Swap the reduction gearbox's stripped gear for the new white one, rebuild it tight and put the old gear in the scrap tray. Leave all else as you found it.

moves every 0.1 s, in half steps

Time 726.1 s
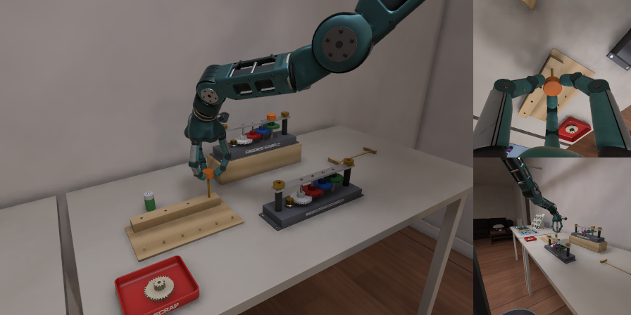C523 R475584432500600500549501413025t500479651i518510651m482511651e540506389

Rt500503499i497498499m503498499
Rt500514494i483490491m518490491
Rt500525486i470482479m531482479
Rt500528483i467481474m534480473
Rt500526484
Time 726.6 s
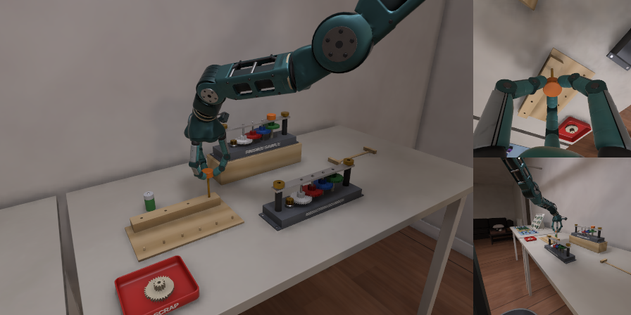C523 R475584432500600500549501413022t500482650i516509650m482510651e540506389

Ri468482475
R500492500
R500484500
R500478500
R500474500
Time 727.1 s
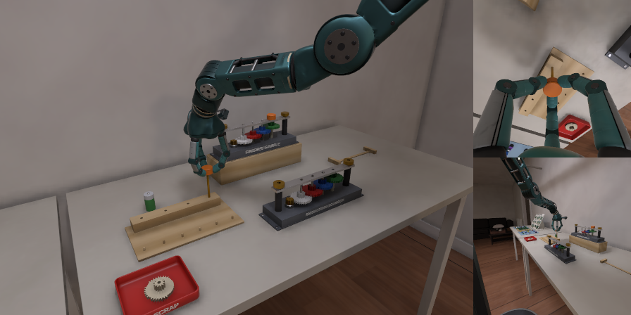C523 R475581432500600500549501413021t500482650i516509650m482510651e541507388

R500472500
R502472501
R502468501
R502462501
R504454500500504500500
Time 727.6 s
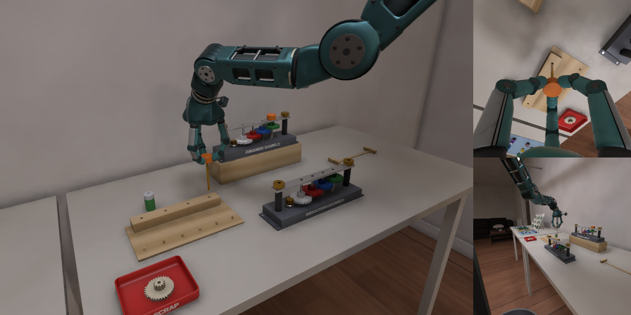C523 R475573432499600501549501413021t500482650i516509650m482510651e543509388

R511450500498506499500
R525448502499510497500t500525485i468483476
R540450504501514498500
R552460505500520500500
R566474504498526499500i468483476
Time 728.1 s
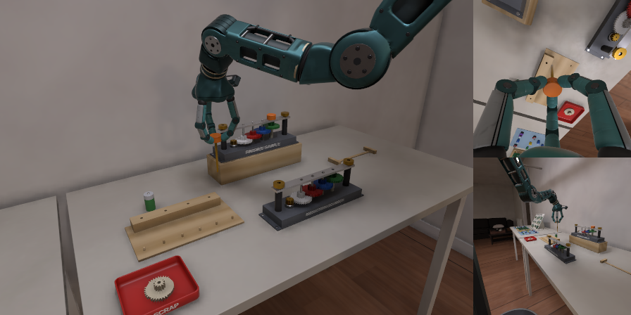C523 R481561433500600501541501409021t500482650i516509650m482510651e548513386

R576484504498528499500i468483476m534480473
R583490505501530498500i468483476
R584494503501530498500i468483476
R585494504499528497500i468483476
R587494505498528499500i468484476
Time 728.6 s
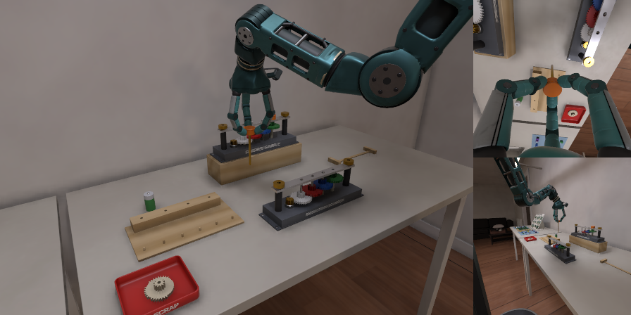C523 R505557434500600500513500401021t500482650i516509650m482510651e560520383

R589496505498530499500i468484476
R589500505501530498500i468484476
R587500505501530498500i468484476m535480472
R584500503499530497500i468484476
R580500506499528497500i468484476
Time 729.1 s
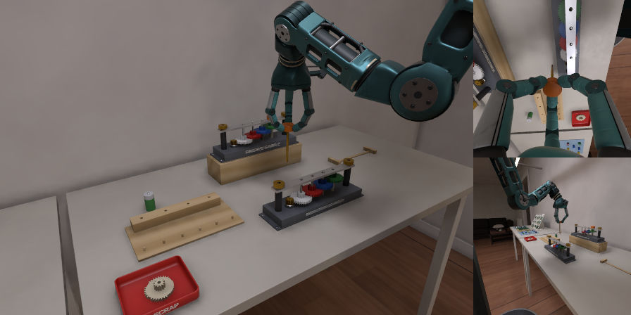C523 R529556435500600500485500401021t500482650i516509650m482510651e573525379

R574502505501526498500i468484476
R568504505500524500500i468484476
R564504503498524499500i468484476
R558502503501522498500i468484476
R551504502501520498500t499524486i468484476
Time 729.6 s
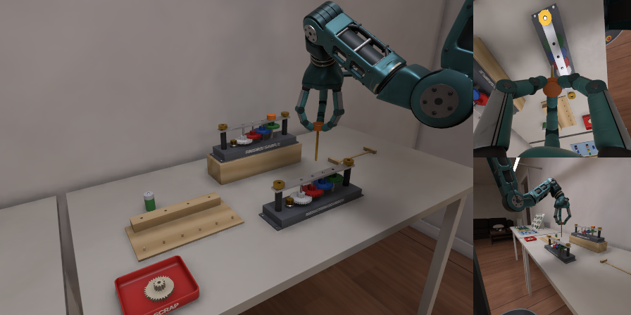C523 R547557436500600500462500407021t500482650i516509650m482510651e581527376

R547506503500518500500i468485476
R538510503500516500500t499524486i468485476
R527514503501512498500i468485477
R519514502499508497500t499524486i468485477
R513512501t499524486i468485477
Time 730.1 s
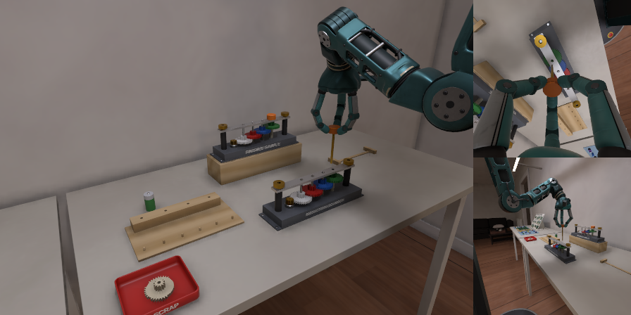C523 R556560437500600500451500413021t500482650i516509650m482510651e584528374

R506506501500502500500t499524486i468485477
Rt499524486i467485477
Rt499524486i467485477
Rt499524486i467485477
Rt499524486i467485477
R500500500t499524486i467485477m535480471
R504502500t499524486i467485477
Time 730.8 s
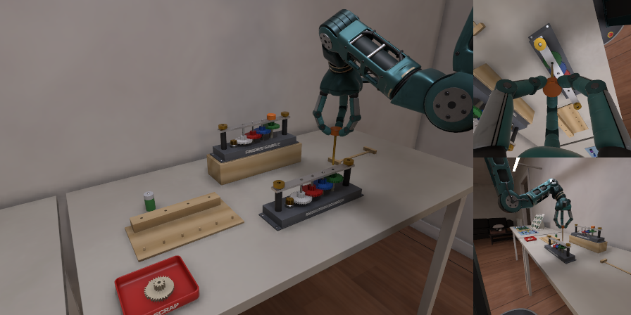C523 R557561437500600500450500414021t500482650i516509650m482510651e585528373

R506504501499500502500t499524486i467486477
R504504500t499524486i467486477
R502504501t499524486i467486477
R500504500t499524486i467486477
R500504500t499524486i467486477
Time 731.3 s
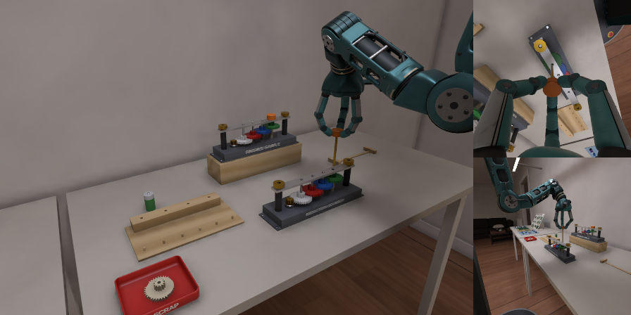C523 R558562437499600500450499414021t500482650i516509650m482510651e586528373

Rt499524486i467486477
Rt499524486i467486477
Rt499524486i467486477
Rt499524486i467486477m535479470
R500502500t499524486i467486477
R500504500t499524486i467486477m535479471
R500506500t499524486i467486477
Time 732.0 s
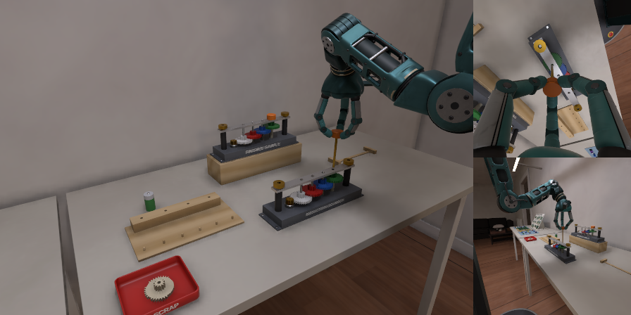C523 R558563437499600500450499414021t500482650i516509650m482510651e586528372

R500506500t499524486i467486477
R500506500t499524486i467486477
R500506500t499524486i468486477
Rt499524486i468486477
Rt499524486i468486477
Rt499524487i468486478
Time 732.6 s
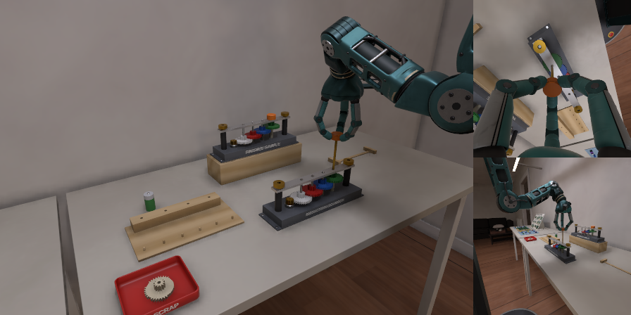C523 R558564437499600499450499413021t500482650i516509650m482510651e586528372

Rt499524487i468486478
Rt499524486i468486477
R500502500t499524486i468486477m535479470
R500506500t499524486i468487477
R500508500t499524486i468487477
